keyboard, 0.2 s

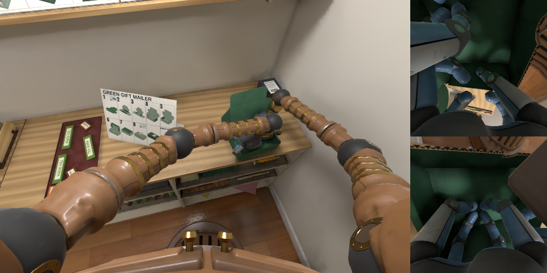R 293 898 568, -27 93 -23, -87 -14 47, 17, tips 0 -18 178, 18 0 178, 0 19 178, -17 1 178. L 178 869 502, -38 91 15, 74 39 -55, 20, tips 0 5 181, 35 0 132, 0 -34 132, -34 0 132. Base. Head 1 57. Camera 922, 0 84 54, 100 0 0

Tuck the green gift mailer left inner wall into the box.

R> a1 z4 ring 0 -1 1 L> a4 f7 s1 x17 thumb 0 -1 0
